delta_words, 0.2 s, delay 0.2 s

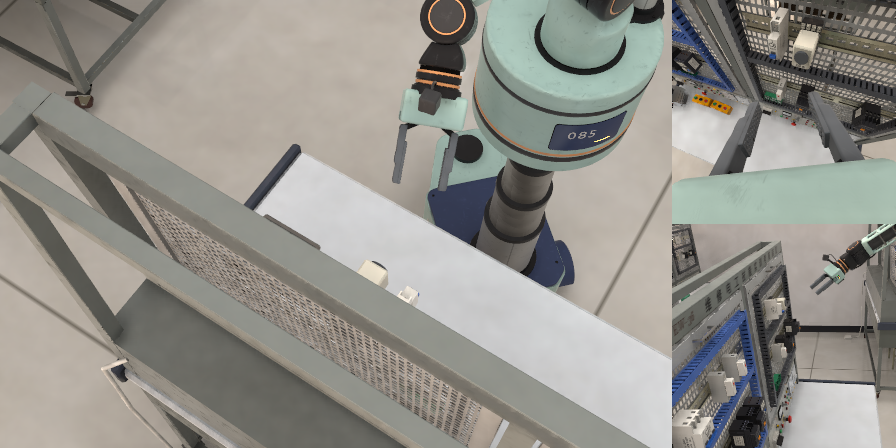R 86 1071 626, -18 59 -79, -98 -13 13, 54. Camera 1782, -3 88 47, 100 3 0

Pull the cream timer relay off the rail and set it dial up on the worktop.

R left 24 down 27 near 51 cw 17 tipright 6
